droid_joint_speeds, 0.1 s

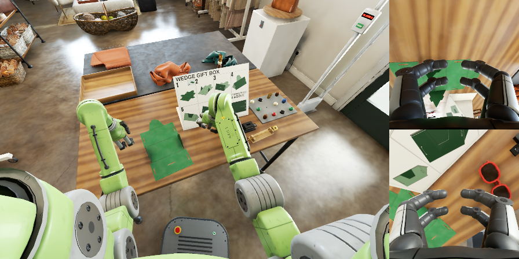R joints -19 -12 82 34 147 103 -85, 577 -34 108, 31 9 -95, -30 -94 -18, 22, tips 18 -19 131, 18 19 130, -18 19 130, -18 -19 131. L joints 26 -13 52 86 70 -151 -109, 467 352 120, 22 -3 -98, 84 52 17, 22, tips 18 19 130, 18 -19 130, -18 -19 131, -18 19 130. Torso joints 707. Base. Camera 105 6 743, 57 4 -82, 7 -100 0

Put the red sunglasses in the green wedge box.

[0.42, -0.46, 0.06, 0.35, 0.43, -0.58, -1.04, 0.83, 0.000, 0.000, 0.000, 0.000, 0.000, 0.000, 0.000, 0.000, 0.000, 0.000, 0.000, 0.000, 0.00, 0.00, 0.00, 0.00, 0.00, 0.00, 0.00, 0.82, 0.000, 0.000, 0.000, 0.000, 0.000, 0.000, 0.000, 0.000, 0.000, 0.000, 0.000, 0.000, 0.000, 0.000, 0.000, 0.00]
